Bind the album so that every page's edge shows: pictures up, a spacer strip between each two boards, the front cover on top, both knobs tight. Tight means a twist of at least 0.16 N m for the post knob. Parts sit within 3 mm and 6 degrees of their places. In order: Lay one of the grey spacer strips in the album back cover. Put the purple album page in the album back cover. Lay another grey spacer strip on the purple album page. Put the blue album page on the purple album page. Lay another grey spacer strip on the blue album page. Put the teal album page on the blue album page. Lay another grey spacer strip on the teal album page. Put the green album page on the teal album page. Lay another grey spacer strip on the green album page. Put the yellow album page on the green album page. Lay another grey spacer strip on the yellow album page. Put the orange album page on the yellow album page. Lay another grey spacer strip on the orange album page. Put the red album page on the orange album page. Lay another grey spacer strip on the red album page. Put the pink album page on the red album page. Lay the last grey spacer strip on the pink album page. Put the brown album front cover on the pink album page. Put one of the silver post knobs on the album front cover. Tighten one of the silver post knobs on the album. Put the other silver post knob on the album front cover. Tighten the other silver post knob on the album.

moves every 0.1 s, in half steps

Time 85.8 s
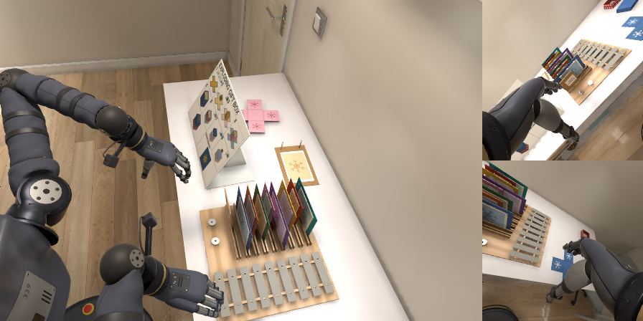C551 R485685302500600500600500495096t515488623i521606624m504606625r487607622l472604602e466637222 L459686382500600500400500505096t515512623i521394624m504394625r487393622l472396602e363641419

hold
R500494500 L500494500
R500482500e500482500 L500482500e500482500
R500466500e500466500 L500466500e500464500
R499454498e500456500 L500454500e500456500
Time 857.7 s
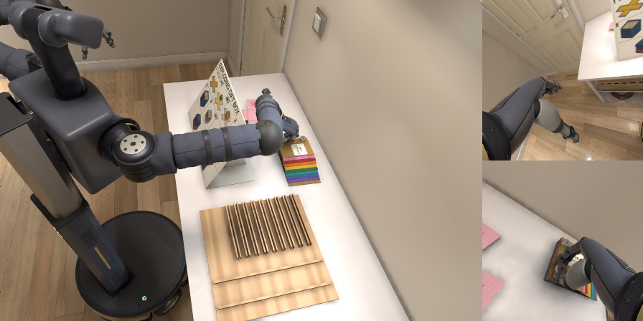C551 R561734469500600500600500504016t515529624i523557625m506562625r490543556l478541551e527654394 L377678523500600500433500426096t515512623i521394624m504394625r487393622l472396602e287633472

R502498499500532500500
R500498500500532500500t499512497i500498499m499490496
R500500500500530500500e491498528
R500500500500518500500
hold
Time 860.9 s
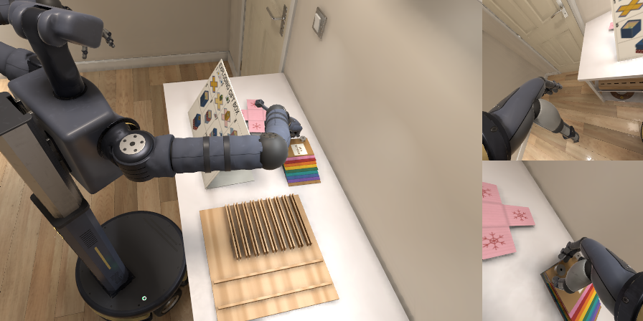C551 R561734469500600499572500569040t515519624i524574625m506574625r490540566l478539559e529652380 L377678523500600500433500426096t515512623i521394624m504394625r487393622l472396602e287632472

R499502498500462500500
R500496500500462500500
R499500498500462500500
R499500498501462502500
R500500500501460502500
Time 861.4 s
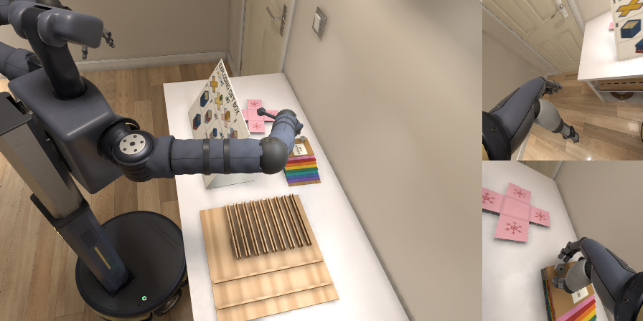C551 R561734469500600500544500590040t515519624i524574625m506574625r490540566l478539559e529653377 L377678523500600500433500426096t515512623i521394624m504394625r487393622l472396602e287633472

R500500500500460500500
R500500500500460500500
R499500498500462500500
R499500498502462499500
R499500498502460499500
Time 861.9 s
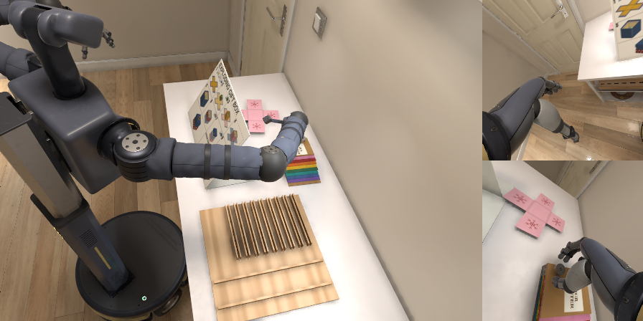C551 R561734469500600500510500600040t515519624i524574625m506574625r490540566l478539559e529660376 L377678523500600500433500426096t515512623i521394624m504394625r487393622l472396602e287633472

R499502498500460500500
R500500500500460500500
R500500500500460500500
R500500500500462500500
R499500498499462498500
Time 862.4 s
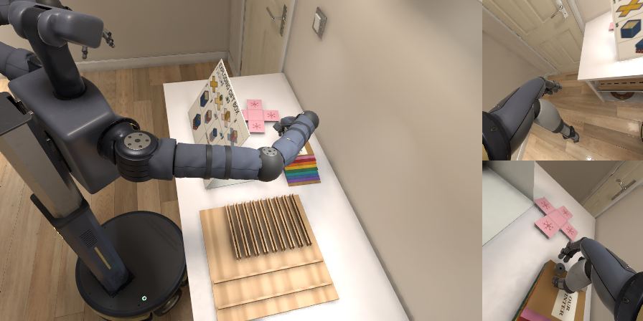C551 R560734469500600500474500597040t515519624i524574625m506574625r490540566l478539559e529667381 L377678523500600500433500426096t515512623i521394624m504394625r487393622l472396602e287633472

R499500498499462498500
R500500500500462500500e496506543
R502500499500462500500
R502498499500460500500
R500500500498470501500
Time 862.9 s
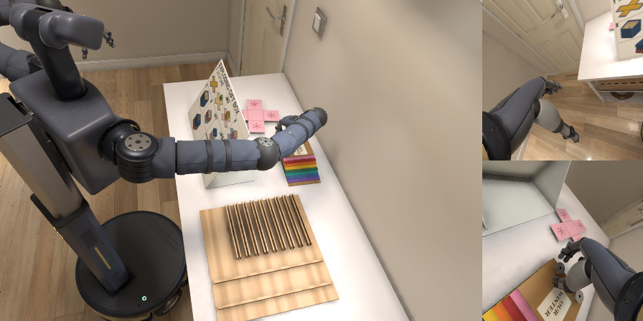C551 R561734468500600501442499581040t515519624i524574625m506574625r490540566l478539559e527669392 L377678523500600500433500426096t515512623i521394624m504394625r487393622l472396602e287634472

R498500501498486501500
hold
hold
hold
hold
Rt500504500i500497500m500496500
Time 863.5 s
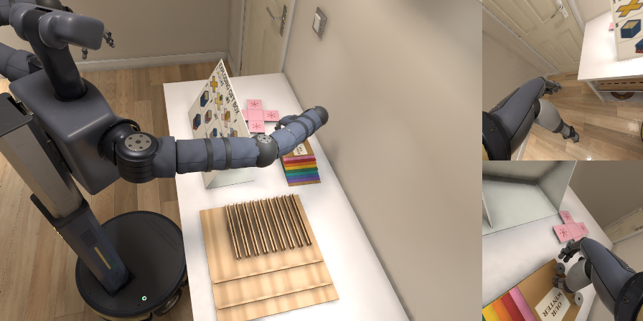C551 R560734468500600500439500579040t515520624i524574625m506574625r490540566l478539559e526670395 L377678523500600500433500426096t515512623i521394624m504394625r487393622l472396602e287634472

Rt500505500i500496500m500495500
Ri500496500m500495500
Rt500504500i500496500m500495500
Rt500503500i500496500m500495500
Rt500503500i500496500m500495500
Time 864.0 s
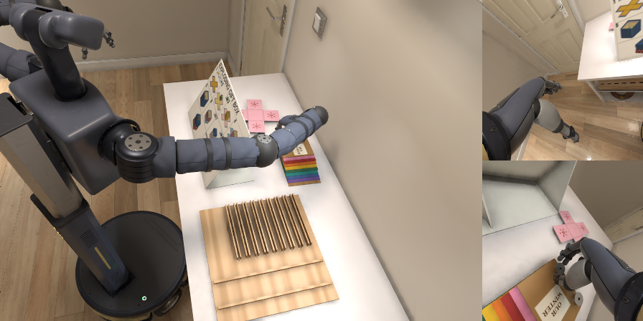C551 R560734468500600500439500579026t515526624i524567625m506566625r490540566l478539559e526670395 L377678523500600500433500426096t515512623i521394624m504394625r487393622l472396602e287634472

Rt500504500i500496500m500495500
Rt500499500i500496500m500495500
Ri500496500m500495500
Ri500496500m500500499
R502500499500502500500i500496500m500501499
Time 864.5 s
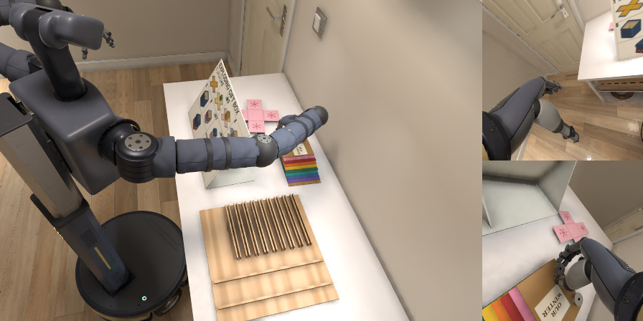C551 R560734469500600500439500579022t515525624i524562625m506562625r490540566l478539559e526670395 L377678523500600500433500426096t515512623i521394624m504394625r487393622l472396602e287634472

R501502498500516500500i500496500
R501502498500530500500t500502500i500499500m500499500
R501500498500538500500t500507499i499498499m500497499r500500499l501500499
R502498499502538499500t500509498i499497499m500496499r500500497l501500497e509484452
R500500500502538499500t501509498i499497499m500495499
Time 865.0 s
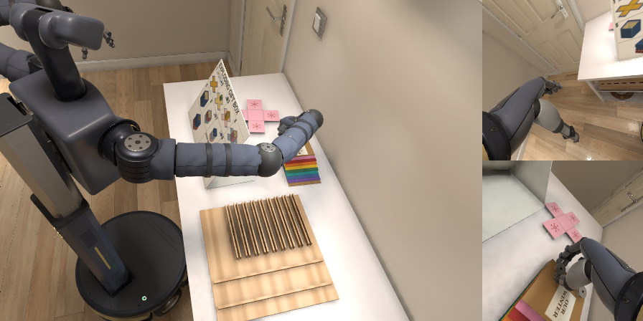C551 R561734468500600500464500593019t515528624i523560625m506562625r490540564l479539557e528668386 L377678523500600500433500426096t515512623i521394624m504394625r487393622l472396602e287634472

R500500500500540500500m500495498r500500497l501500497
R499500498500540500500t501509498i500496499m499494498r500500497l501500498
R499500498500538500500l500500498
R500500500500538500500i499495499m500493498r500500497l500500498
R500500500500538500500
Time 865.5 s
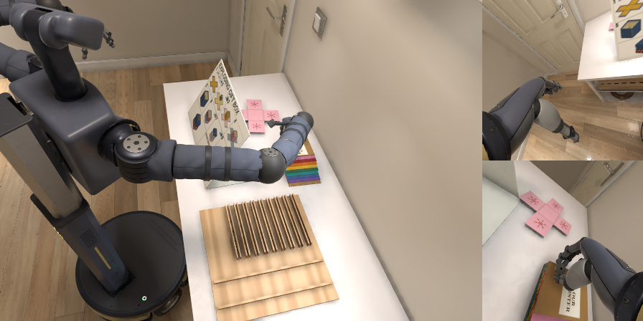C551 R561734468500600500500500600018t514528624i524559625m506562625r490540560l479539554e529663377 L377678523500600500433500426096t515512623i521394624m504394625r487393622l472396602e287634472

R499500498500538500500t502508498i499497499m500494498r500501497l500501498e502468487
R499500498500540500500 Le500496500
R499500498500540500500
R498500501500538500500t501509498r500501498l500501499
R500500500500538500500e499480502
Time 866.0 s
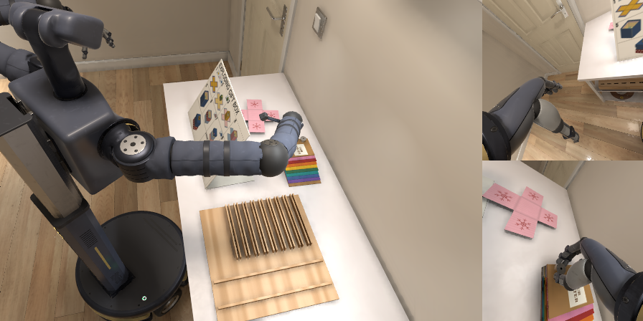C551 R561734468500600500534500594018t515528624i523560625m506562625r490541557l478541552e529654376 L377678523500600500433500426096t515512623i521394624m504394625r487393622l472396602e287633472

R500500500500540500500t501510498i499496498m500493497r500501499l500501499e500494500
R500500500500540500500t502509498m500494497r500501499l500501499
R500500500500540500500t502510498m500493497r499502499
R500500500500540500500t502508498i500497499m500494498
R500500500500540500500t501508498
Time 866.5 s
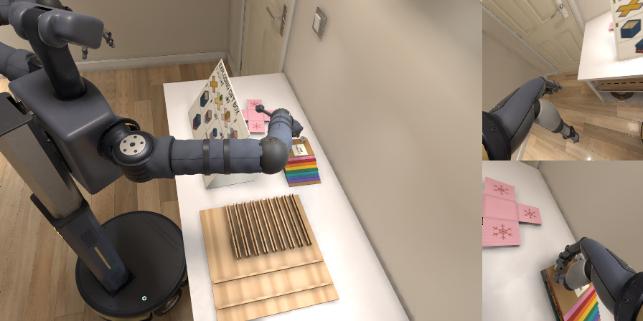C551 R561734468500600500566500576018t516528624i524560625m507562625r490543556l478542551e529653377 L377678523500600500433500426096t515512623i521394624m504394625r487393622l472396602e287633472

R498500501500538500500
R498500501500538500500t501509498
R500500500501540502500t501510498i499496499m499493497
R498500501500540500500t501511497m499492497e499498523
R498500501500538500500t501510498m499493497
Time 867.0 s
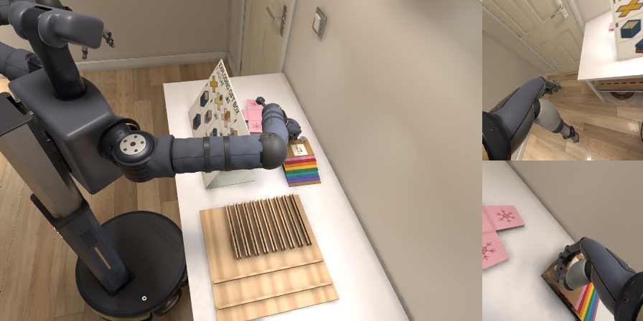C551 R561734468500600500588500548018t515528624i524560625m506562625r489543556l478542551e529653382 L377678523500600500433500426096t515512623i521394624m504394625r487393622l472396602e287633472

R498500501500538500500t501508498i499497499
R500500500500540500500
R500500500500540500500
R501500502498538501500m500494498e494498537
R498500501498538501500
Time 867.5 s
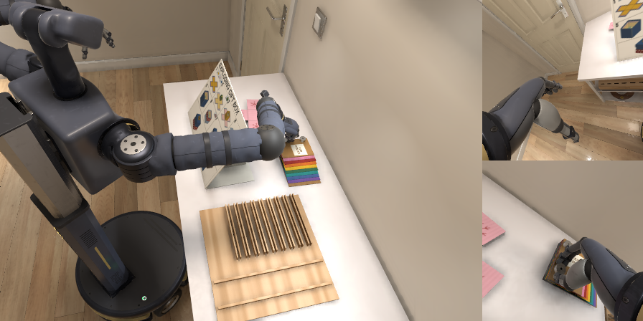C551 R561734468500600500599500514018t515528624i523560625m506562625r489543556l478542551e528654389 L377678523500600500433500426096t515512623i521394624m504394625r487393622l472396602e287633472

R498500501500538500500t502510497m500493497
R501500502500538500500t502509498m500493497
R501500502500538500500
R501500502500536500500t501510498
R498500501500524500500t501509498m500494498
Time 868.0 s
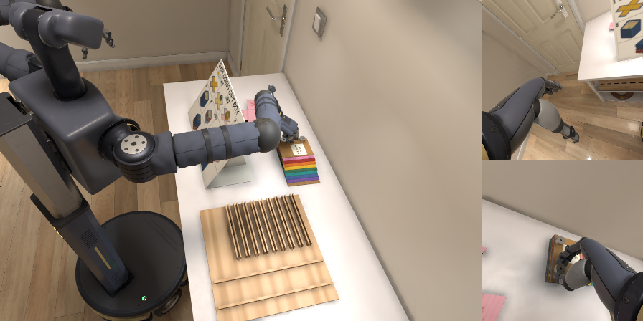C551 R561734468500600500598500480018t515527624i523560625m506561625r489543556l478542551e527656398 L377678523500600500433500426096t515512623i521394624m504394625r487393622l472396602e287633472

Rt501511497m500493497
Rt501509498m500494497
R500500500t501508498
Rt501506499i500498500m499495498
Rt500502500i500499500m500498500
Rt500499500i500501500m500501500
Rt500498500i500502500m500502500
Rt500497500i500504500m500503500
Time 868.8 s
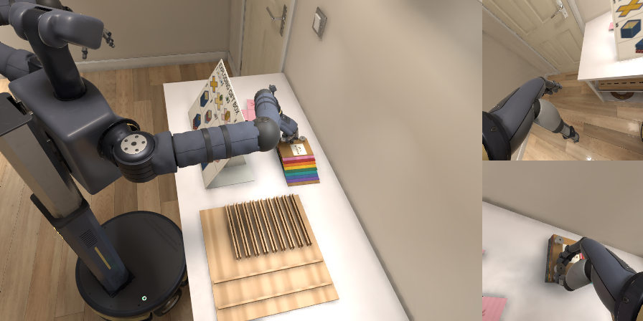C551 R561734468500600500598500478021t515526624i524561625m506563625r489543556l478542551e526656399 L377678523500600500433500426096t515512623i521394624m504394625r487393622l472396602e287633472

Rt500496500i500505500m500504500
Rt500493500i500511500m500510500r500498504l500498504
Rt500495500i500510500m500509500r500499504l500499503
Rr500498507l501498506
Ri500503500r500500504l501500503
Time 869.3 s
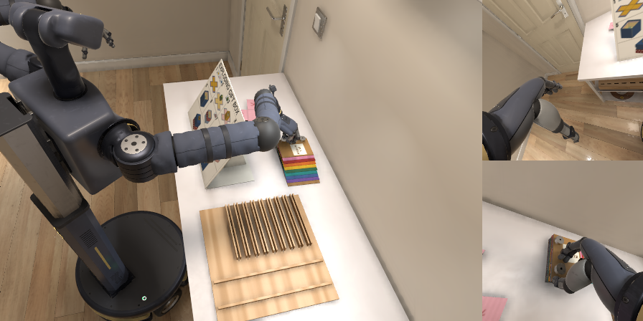C551 R561734468500600500598500478039t515519624i524573625m506574625r490541560l478540555e526656399 L377678523500600500433500426096t515512623i521394624m504394625r487393622l472396602e287633472

R500500500500498500500r500500503l500500503e499490502
R500500500500484500500r500500502l500500502
R500498500500470500500r500500502
R501498498500462500500
R499500498500460500500r500500501l501500501
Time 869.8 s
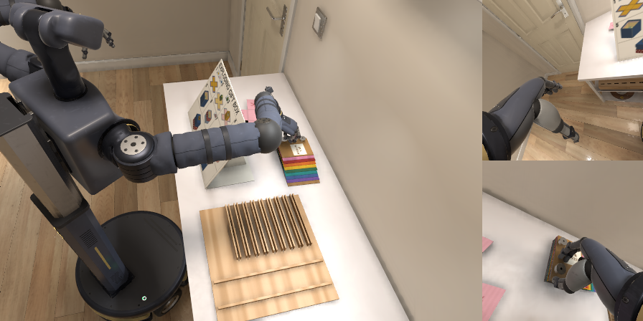C551 R561734468500600500600500497040t515519624i524574625m506574625r490541565l478540558e527654395 L377678523500600500433500426096t515512623i521394624m504394625r487393622l472396602e287634472

R499500498500462500500r500499501
R500500500500462500500l500499501
R500500500500462500500r500499501l500499501
R500500500500462500500e504494470
R501500498500462500500
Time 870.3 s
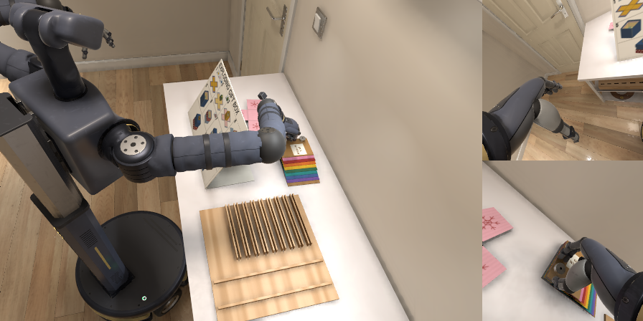C551 R561734468500600499595500532040t515519624i524574625m506574625r490540566l479539560e529654386 L377678523500600500433500426096t515512623i521394624m504394625r487393622l472396602e287634472

R501500498500462500500
R500500500502460501500
R500500500502460501500
R500500500500462500500e501494481
R500500500500462500500
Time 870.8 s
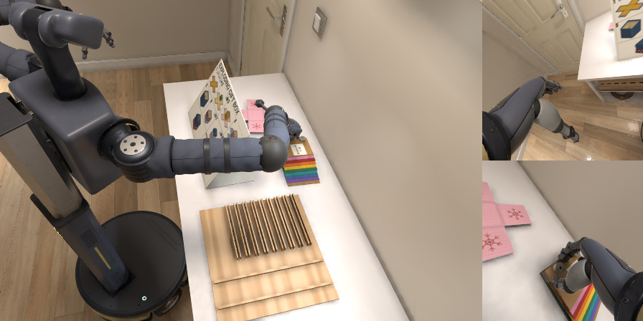C551 R561734468500600500577500564040t515519624i524574625m506574625r490540566l479539560e529653379 L377678523500600500433500426096t515512623i521394624m504394625r487393622l472396602e287633472

R501498502500462500500
R501500498500462500500
R500498500502462499500
R500500500500462500500
R500500500500462500500
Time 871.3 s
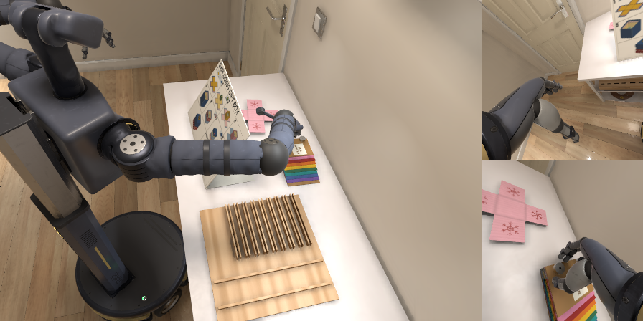C551 R561734468500600500550500587040t515519624i524574625m506574625r490540566l479539560e529653376 L377678523500600500433500426096t515512623i521394624m504394625r487393622l472396602e287633472

R500500500500462500500
R500500500500460500500
R501500498500460500500
R501500498500460500500
R500500500500460500500
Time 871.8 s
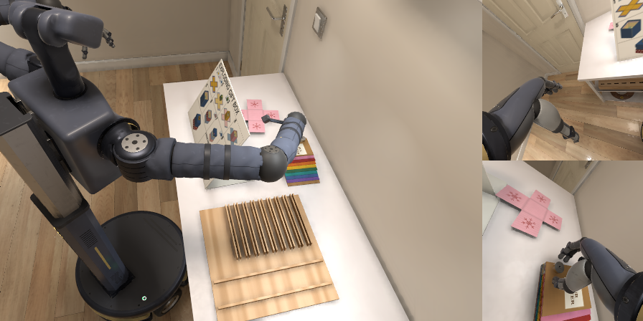C551 R561734468500600500517500599040t515519624i524574625m506574625r490540566l479539560e529660375 L377678523500600500433500426096t515512623i521394624m504394625r487393622l472396602e287633472

R498500501500460500500
R498500501500462500500
R500500500500462500500
R500500500500460500500
R500500500500460500500
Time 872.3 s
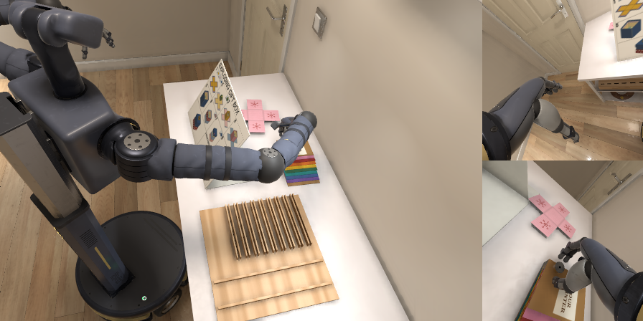C551 R561734468500600500481500598040t515519624i524574625m506574625r490540566l479539560e529666380 L377678523500600500433500426096t515512623i521394624m504394625r487393622l472396602e287633472

R500500500500462500500e496508535
R500502500500462500500
R500500500500462500500
R500500500500462500500
R500500500500464500500
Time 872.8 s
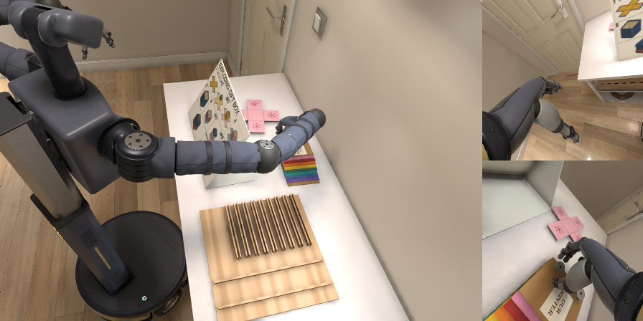C551 R561734468500600501448499585040t515519624i524574625m506574625r490540566l479539560e527669391 L377678523500600500433500426096t515512623i521394624m504394625r487393622l472396602e287633472

R500500500500476500500
hold
hold
hold
hold
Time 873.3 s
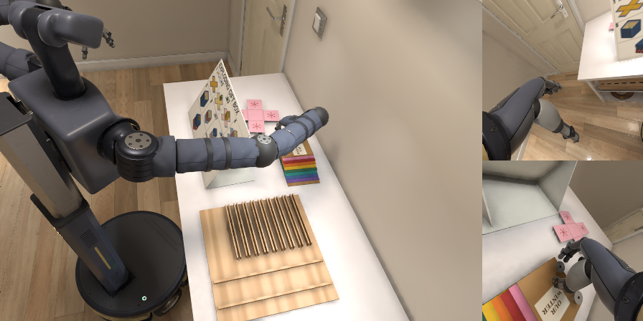C551 R561734468500600501439499579040t515519624i524574625m506574625r490540566l479539560e526670396 L377678523500600500433500426096t515512623i521394624m504394625r487393622l472396602e287633472

hold
Rt500504500i500496500m500496500
Rt500505500m500495500
Ri500496500m500495500
Rt500504500i500496500m500495500
Rt500504500i500496500m500495500
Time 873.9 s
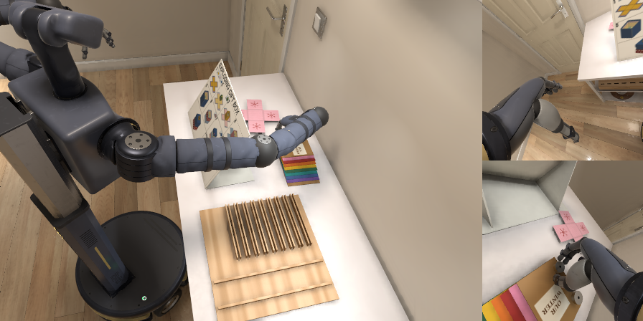C551 R561734468500600501439499579029t515525624i524568625m506567625r490540566l479539560e526670396 L377678523500600500433500426096t515512623i521394624m504394625r487393622l472396602e287633472

Rt500504500i500496500m500495500
Rt500504500i500496500m500495500
Rt500504500i500496500m500495500
Rt500504500i500501500m500497500
Rt500502499i500499499m500498499
Rt500507498i499496499m500497498r500501499l500500498
Rt500508498i499494499m500495498r500500497l501500497
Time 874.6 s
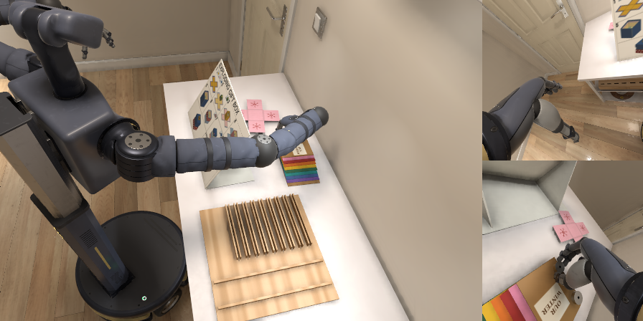C551 R561734468500600501439499579020t515529624i524565625m506563626r490540566l479539560e526670396 L377678523500600500433500426096t515512623i521394624m504394625r487393622l472396602e287633472

R500500500500502500500t500506498i499496499m500496498
R498500499500516500500t500507498i499496499m500496498r500500497l501501497
R498500499500530500500t500508498r500500497
R499498498500538500500t501509498l500500498e511484447
R499498498500540500500t503510498i500496499m500496499r500500497l500500498
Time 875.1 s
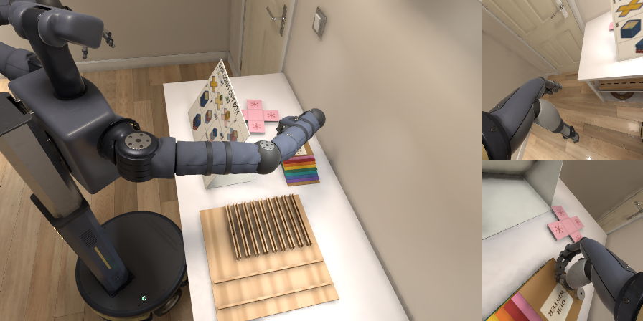C551 R560734468500600500455500589019t514529624i523564625m507562625r490540561l479540555e528668388 L377678523500600500433500426096t515512623i521394624m504394625r487393622l472396602e287633472

R498498499500540500500t503511497i499495498m499495498l500500498
R498500499500538500500i499494498m499494498r500501497l500501498
R500500500500538500500t503512497i499494499m500493498r500501497l500501498
R500500500500538500500m500494498
R498500501500538500500r500501498l500501499
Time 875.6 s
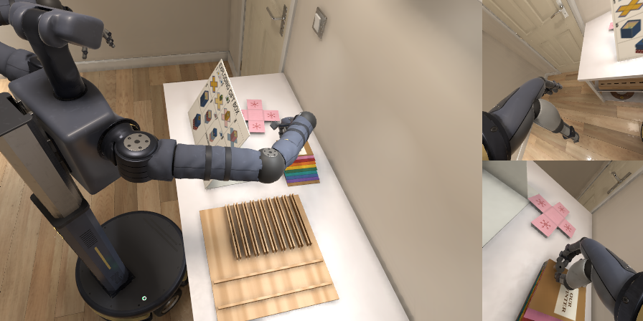C551 R560734468500600500489500599018t514530624i524564625m506561625r490541557l479541552e529665378 L377678523500600500433500426096t515512623i521394624m504394625r487393622l472396602e287633472

R500500500500538500500e501472481
R500500500500540500500
R500500500500540500500t503512497i499494498r500502499l500501499
R500500500500538500500
R500500500500538500500
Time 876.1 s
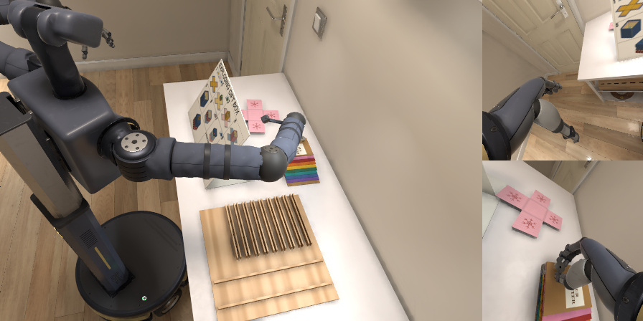C551 R560734468500600500524500597018t514530624i524564625m506561625r490543556l478542551e529658375 L377678523500600500433500426096t515512623i521394624m504394625r487393622l472396602e287632472

R498500501500540500500e498464509
R499500502500540500500e498476509
R499498502500540500500 Le500500500
R500498500500540500500e501500504
R500500500500540500500
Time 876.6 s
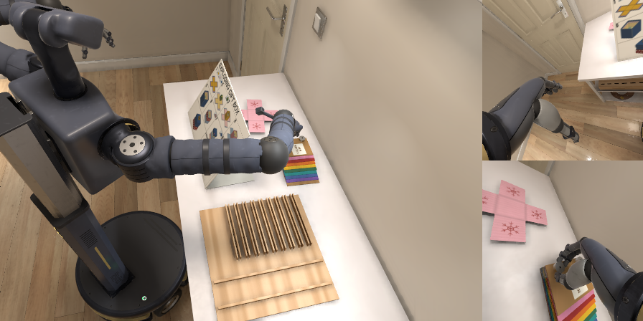C551 R560734468500600500557500582017t514530624i524564625m506561625r490543556l478542551e529652377 L377678523500600500433500426096t515512623i521394624m504394625r487393622l472396602e287633472

R502500499500540500500
R500500500500538500500
R500500500500540500500
R500500500500540500500
R500500500500538500500e499496523
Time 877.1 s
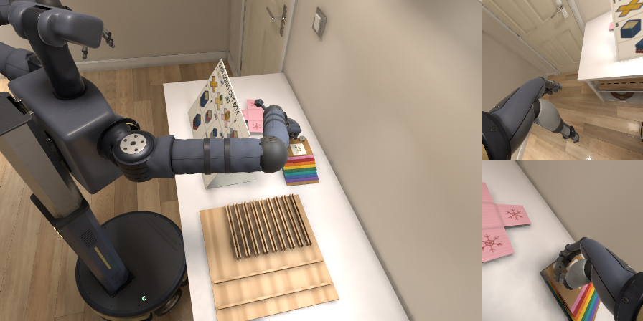C551 R560734468500600500582500557017t515530624i524564625m506560625r490543556l478542551e529654380 L377678523500600500433500426096t515512623i521394624m504394625r487393622l472396602e287633472

R500500500500538500500t503512497i498493498m500497499
R501500502500540500500
R501500502498540501500
R500500500498538501500
R500500500500538500500
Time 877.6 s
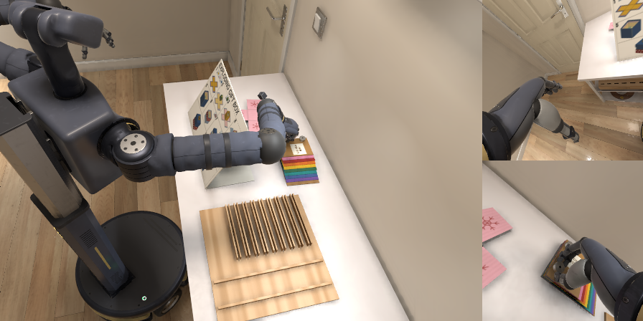C551 R560734468500600500597500524018t515530624i523564625m506560625r490543556l478542551e529655387 L377678523500600500433500426096t515512623i521394624m504394625r487393622l472396602e287633472

R500500500500538500500e494496535
R500500500500538500500
R500500500500538500500
R502500499500538500500
R502500499498536501500
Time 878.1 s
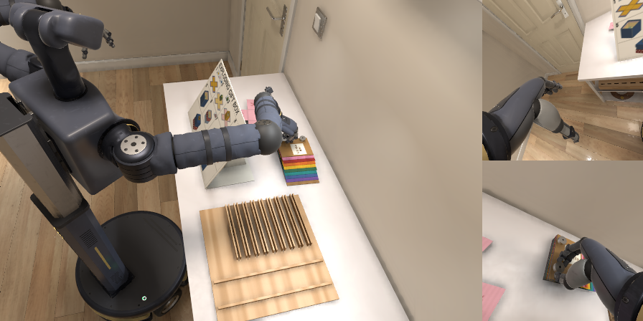C551 R561734468500600501599500489018t515530624i523564625m506560625r490543556l478542551e527655396 L377678523500600500433500426096t515512623i521394624m504394625r487393622l472396602e287634472

R500500500498524501500
hold
hold
Rt503510497m500498499
Rt502506499i500496499m500499500
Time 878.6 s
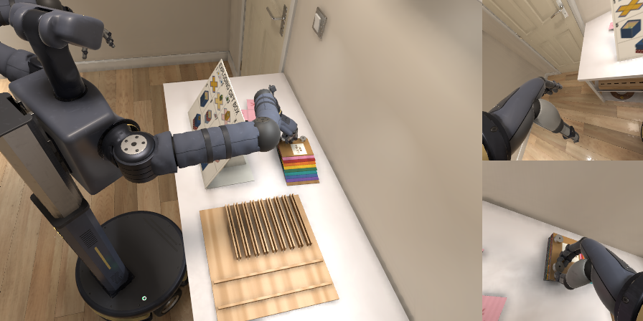C551 R561734468500600500598500478019t515529624i524565625m506560625r490543556l478542551e526656399 L377678523500600500433500426096t515512623i521394624m504394625r487393622l472396602e287634472

Rt501502500i500499500
Rt500499500i500501500m500501500
Rt500498500i500502500m500502500
Rt500497500i500503500m500504500
Rt500496500i500504500m500504500
Rt500492500i500508500m500511500r500498504l500498503
Ri500506500m500510500l500499503
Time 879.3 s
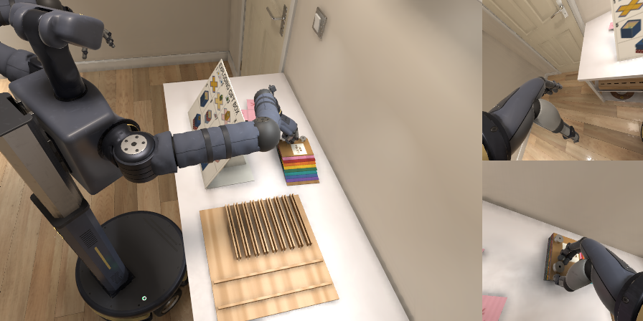C551 R561734468500600500598500478033t514523624i524572625m506569625r490542558l478541552e526656399 L377678523500600500433500426096t515512623i521394624m504394625r487393622l472396602e287634472

Rr500498507l501498506
Rr500500504l501499503
Rr500500502l501498503
Rr500500502l501499503
R500500500500498500500
R500500500500484500500r500500502l500500502
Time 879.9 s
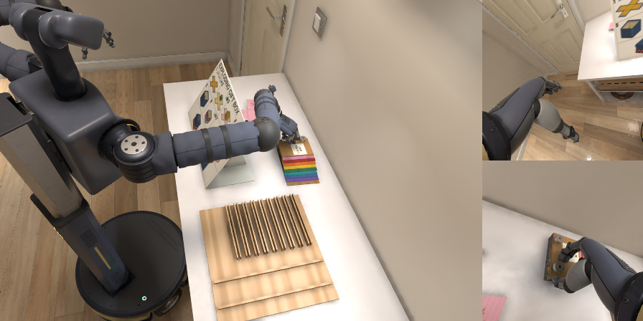C551 R561734468500600500598500479039t514520624i524574625m506574625r490541564l479539558e526656398 L377678523500600500433500426096t515512623i521394624m504394625r487393622l472396602e287634472

R500500500500470500500r500500502
R502498499500462500500
R500500500500460500500r500499501e507490467
R500500500502462499500
R500500500502462499500
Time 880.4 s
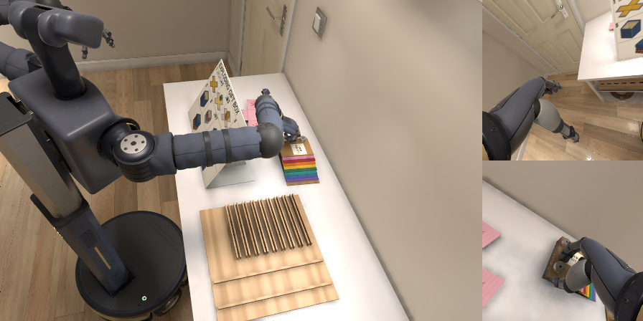C551 R561734468500600500599500511040t514520624i524574625m506574625r490540566l479539559e528654391 L377678523500600500433500426096t515512623i521394624m504394625r487393622l472396602e287633472

R499500498500462500500
R500498500500462500500
R500500500500462500500
R500500500500462500500e502494472
R500500500501462502500 Le500504500
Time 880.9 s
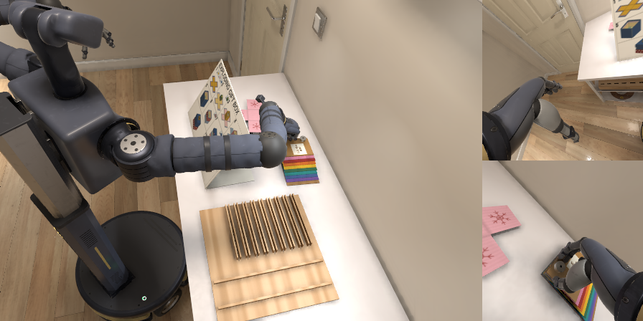C551 R560734468500600499589500545040t514520624i524574625m506574625r490540566l479539559e529654383 L377678523500600500433500426096t515512623i521394624m504394625r487393622l472396602e287632472

R502500499501462502500e501496475
R502500499502462499500
R501496502502460499500
R498502501500460500500
R500500500500462500500
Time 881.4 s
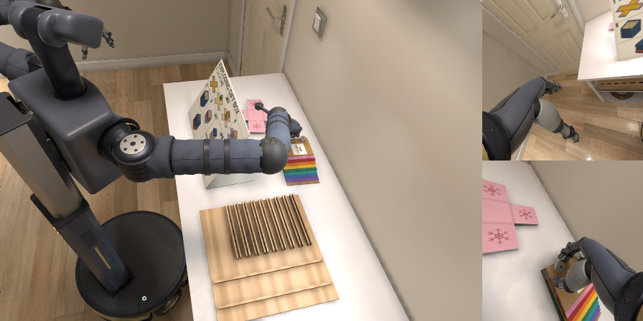C551 R560734469500600500567500574040t514520624i524574625m506574625r490540566l479539559e529654378 L377678523500600500433500426096t515512623i521394624m504394625r487393622l472396602e287633472

R500500500500462500500
R500500500500462500500
R500500500500462500500
R500500500500462500500
R500498500500460500500
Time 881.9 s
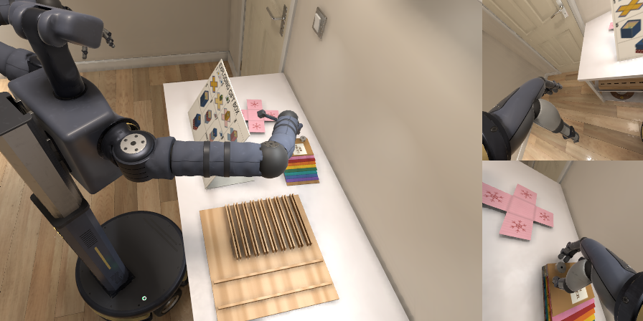C551 R560734469500600500538500593040t514520624i524574625m506574625r490540566l479539559e529656376 L377678523500600500433500426096t515512623i521394624m504394625r487393622l472396602e287633472

R502500499500460500500
R500500500500460500500
R500500500500460500500
R500500500500460500500
R500502500500462500500
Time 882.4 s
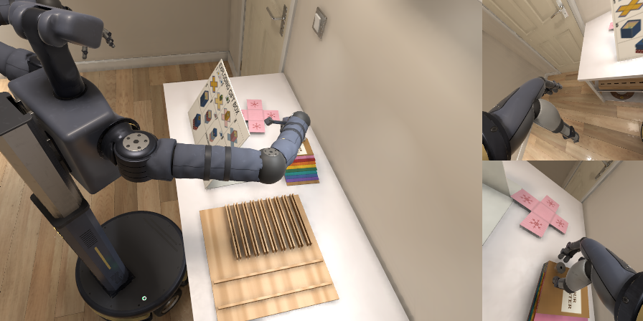C551 R560734469500600500502500600040t514520624i524574625m506574625r490540566l479539559e529663377 L377678523500600500433500426096t515512623i521394624m504394625r487393622l472396602e287633472

R500500500500462500500
R500500500500460500500e498514528
R500500500500460500500
R501498502500462500500
R500500500500462500500
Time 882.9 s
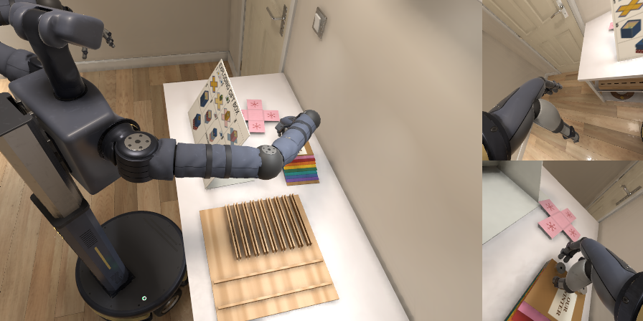C551 R560734469500600500467500594040t514520624i524574625m506574625r490540566l479539559e528667384 L377678523500600500433500426096t515512623i521394624m504394625r487393622l472396602e287633472

R498502501500462500500
R500500500500462500500
R501498502500464500500
R499500502500476500500
R498500501
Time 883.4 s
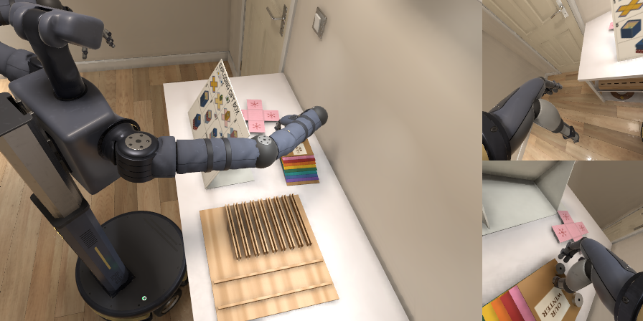C551 R560734469500600501439499579040t514520624i524574625m506574625r490540566l479539559e526670396 L377678523500600500433500426096t515512623i521394624m504394625r487393622l472396602e287633472

hold
hold
hold
hold
Rt501504500i500496500m500496500
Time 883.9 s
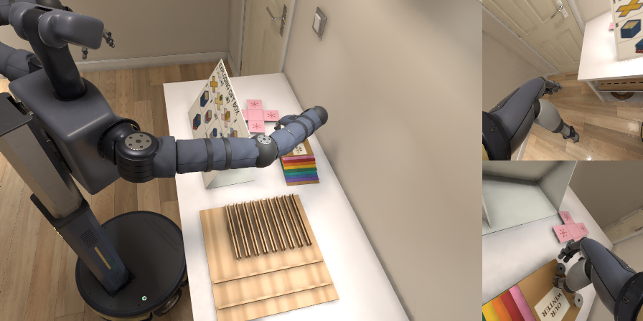C551 R560734469500600500439500579040t514520624i524574625m506574625r490540566l479539559e526670396 L377678523500600500433500426096t515512623i521394624m504394625r487393622l472396602e287633472

Rt501505500i500495500m500495500
Ri500495500m500495500
Rt500504500i500495500m500495500
Rt500504500i500495500m500495500
Rt500504500i500495500m500495500
